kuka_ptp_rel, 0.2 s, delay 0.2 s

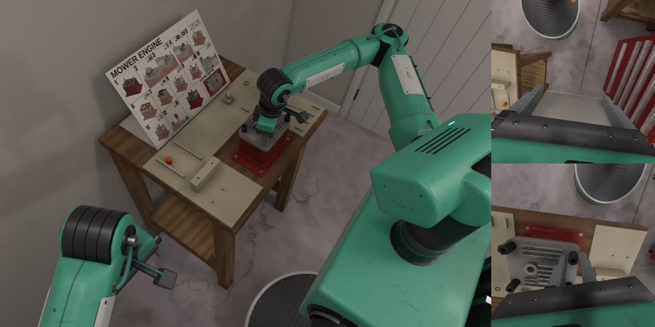R joints 93 57 -91 125 -88 90 -130, 468 -241 156, 0 0 -100, -30 95 0, 24. L joints 110 65 -80 124 -66 108 -116, 420 298 330, 0 0 -100, 0 100 0, 110. Torso joints 646. Base. Camera 181 337 971, 29 -47 -83, -82 -58 4

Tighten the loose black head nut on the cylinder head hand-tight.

R: PTP_REL {A1 0.65, A2 -0.24, A3 -0.45, A4 -0.13, A5 0.30, A6 0.03, A7 23.76}
R: GRIP(0.0)
L: PTP_REL {A1 0.17, A2 -0.07, A3 0.09, A4 -0.17, A5 0.19, A6 0.19, A7 -0.02}
SET_torso({t1 -2.0})
